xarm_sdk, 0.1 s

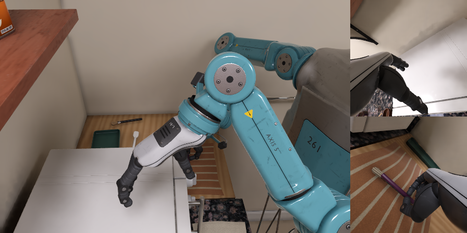R 306 -376 927, -1 -5 -100, 93 -36 0, 0, tips 18 35 107, 19 55 108, 7 45 64. L 549 -4 1318, 0 0 -100, -100 0 0, 96, tips 15 12 123, 21 -106 124, 4 -106 125. Base. Camera 652 301 1704, -32 -73 -60, -92 40 0
right.set_servo_cartesian([305.8, -376.1, 927.2, 179.7, 2.7, 69.0])
right.set_gripper_position(0)
right.move_thumb(18.0, 34.9, 106.6)
right.move_index(18.7, 54.9, 107.9)
right.move_middle(6.7, 44.6, 64.4)
left.set_servo_cartesian([549.1, -3.8, 1317.5, 180.0, 0.0, -90.0])
left.set_gripper_position(850)
left.move_thumb(15.1, 12.0, 123.1)
left.move_index(21.2, -105.6, 124.3)
left.move_middle(4.1, -106.2, 125.3)
base.move(0.0, 0.0, 0.0)

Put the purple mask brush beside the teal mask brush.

right.set_servo_cartesian([306.2, -375.5, 920.2, 179.8, 2.6, 69.0])
right.set_gripper_position(3)
right.move_thumb(18.1, 37.6, 105.0)
right.move_index(19.4, 51.5, 106.2)
right.move_middle(6.6, 44.6, 65.2)
